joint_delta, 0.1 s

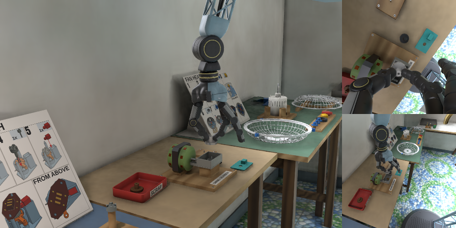R joints 44 69 19 112 -85 19 -159, 522 -249 133, -4 -1 -100, -90 -44 4, 8, tips 0 -18 175, 30 95 176, 0 14 177, -30 95 176. Torso joints 868. Camera -22 808 480, 54 -81 -23, -84 -55 -2

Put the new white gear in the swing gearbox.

R487502490508458492461492t500509497i500500500m500487495r500500500
